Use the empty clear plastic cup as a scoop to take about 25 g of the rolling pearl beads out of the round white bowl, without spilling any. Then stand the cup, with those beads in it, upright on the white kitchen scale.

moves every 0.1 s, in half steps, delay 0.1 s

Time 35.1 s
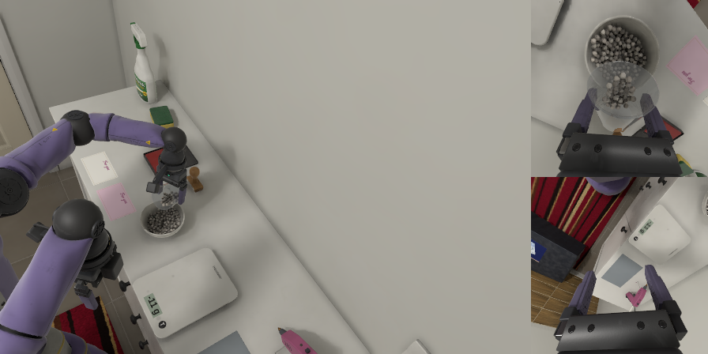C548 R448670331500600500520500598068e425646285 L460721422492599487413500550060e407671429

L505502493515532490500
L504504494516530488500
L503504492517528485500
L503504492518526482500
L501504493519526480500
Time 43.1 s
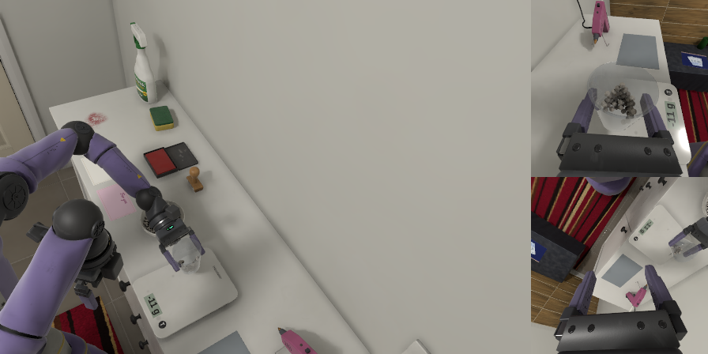C548 R448670331500600500520500598068e425646285 L481719372567533433427509432060e404681428

L502514481484468499500
L505518482487472500500
L505524479488476499500
L503530483493486499500
L499532489
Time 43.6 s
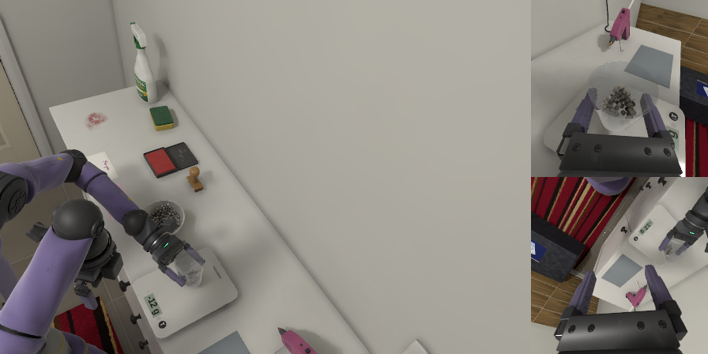C548 R448670331500600500520500598068e425646285 L482725367581526447445500416060e398700421

L497528495
L496520497
L496510497
L496504497502500499514
L497502499
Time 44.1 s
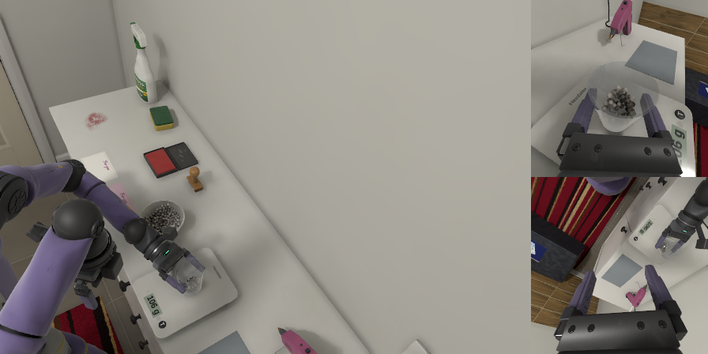C548 R448670331500600500520500598068e425646285 L482730366581526447445500416060e397703419

hold
hold
hold
hold
hold
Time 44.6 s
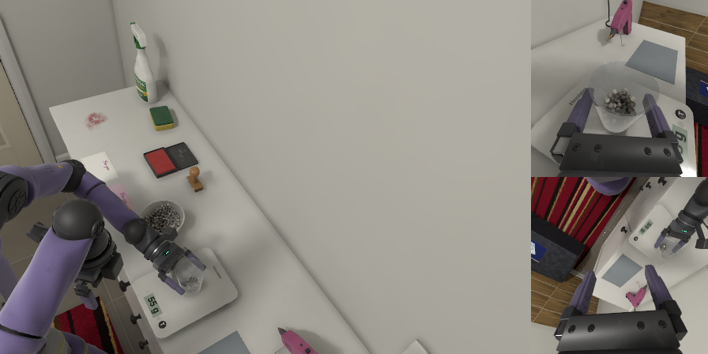C548 R448670331500600500520500598068e425646285 L482730366581526447445501416068e397703419

hold
hold
hold
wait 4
L473496513
L448492530
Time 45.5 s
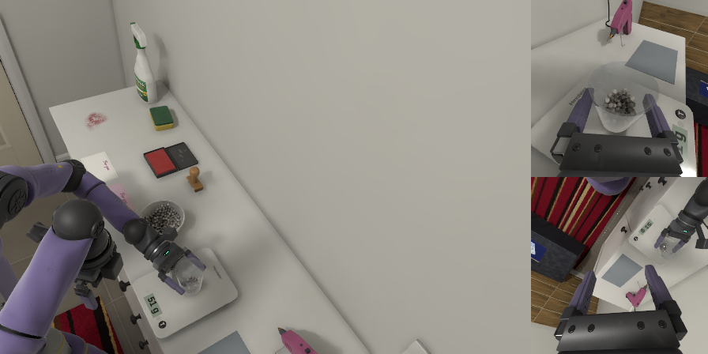C548 R448670331500600500520500598068e425646285 L480729368581526447445501416068e395702420

L439484535
L444472532
L457458526
L469446518
L477438512
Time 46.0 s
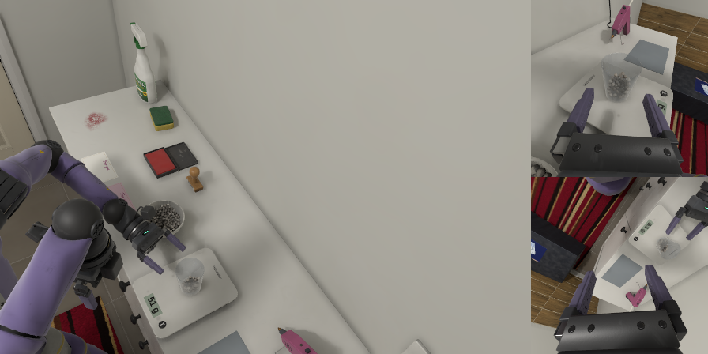C548 R448670331500600500520500598068e425646285 L467718377581526447445501416068e382691427

L485438505
L491462500
hold
hold
hold
L496500497
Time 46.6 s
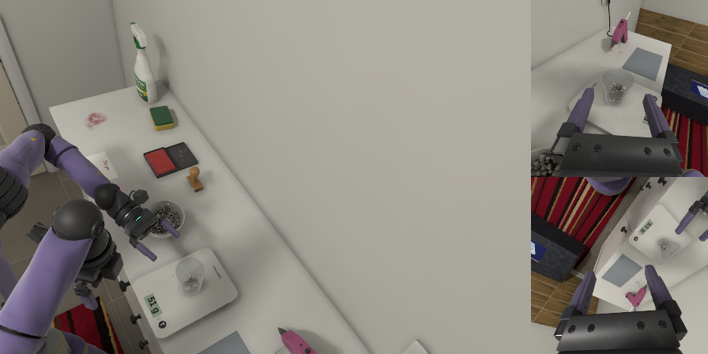C548 R448670331500600500520500598068e425646285 L466711377581526447445501416068e380685430

hold
hold
hold
hold
hold
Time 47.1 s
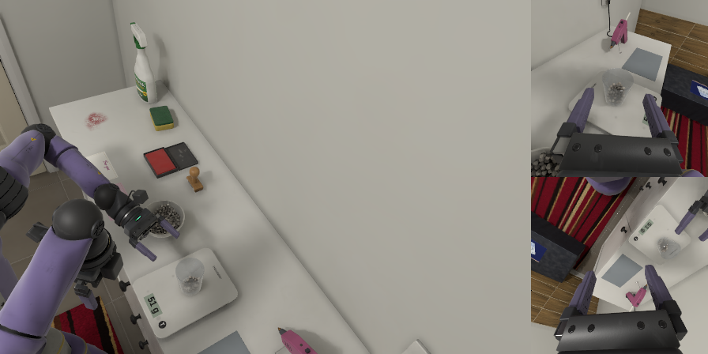C548 R448670331500600500520500598068e425646285 L466711377581526447445501416068e380685430

hold
hold
hold
hold
hold
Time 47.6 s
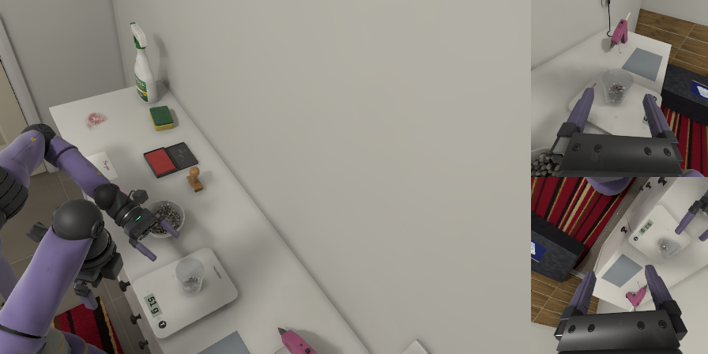C548 R448670331500600500520500598068e425646285 L466711377581526447445501416068e380685430

done
